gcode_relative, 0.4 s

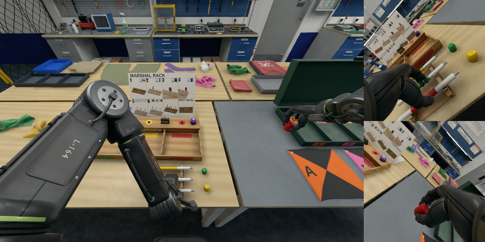R 467 -399 277, 0 0 -100, 100 4 0, 18, tips 13 24 104, 20 54 105, 6 54 105, -9 36 47, -19 35 43. L 321 29 63, 0 1 -100, -100 0 0, 30, tips 13 -18 104, 20 -61 105, 5 -61 105, -8 -34 55, -18 -33 50. Base. Head 0 45. Camera 134 -2 639, 71 0 -71, 0 -100 0

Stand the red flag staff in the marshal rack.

T1 G91 G1 X0.0 Y0.0 Z0.0 A0.0 B0.0 C0.0 S2.6
T2 G91 G1 X1.4 Y0.6 Z-16.3 A-0.4 B0.1 C-0.5 S18.5
T2 M100 (thumb) 0.4 -11.2 -1.8
T2 M100 (index) -0.5 6.1 -0.8
T2 M100 (middle) 0.0 6.0 -1.3
T2 M100 (ring) 0.0 0.0 -1.0
T2 M100 (little) 0.3 0.0 -1.9
